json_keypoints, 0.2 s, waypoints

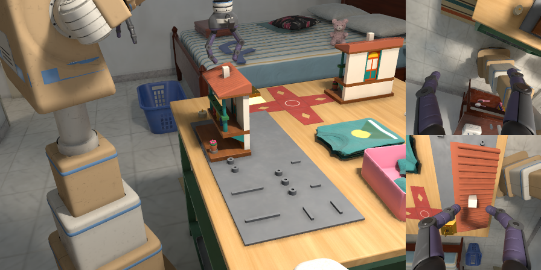R 477 -171 1094, 0 0 -100, -92 39 0, 48, tips 0 -33 146, 0 32 146. L 358 310 1109, 0 0 -100, 0 -100 0, 126, tips 0 75 146, 0 -74 147. Base. Camera -251 -1117 1457, 48 74 -47, 81 -58 -7
{"right": {"points": [477.0, -171.3, 1214.5, 509.0, -184.1, 1094.5, 445.8, -157.6, 1094.4], "thumb": [0.0, -33.1, 145.6], "index": [0.0, 31.9, 146.4]}, "left": {"points": [358.1, 309.8, 1228.6, 357.8, 236.5, 1108.7, 357.7, 382.6, 1108.5], "thumb": [0.0, 74.6, 146.0], "index": [0.0, -74.1, 146.5]}, "base": [0.0, 0.0, 0.000]}

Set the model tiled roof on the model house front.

{"right": {"points": [446.0, -171.9, 1233.6, 513.8, -200.3, 1113.9, 379.3, -143.5, 1113.4], "thumb": [0.0, -72.0, 146.9], "index": [0.0, 74.0, 146.8]}, "left": {"points": [357.8, 308.9, 1229.0, 357.7, 235.7, 1109.0, 357.6, 381.8, 1108.9]}}
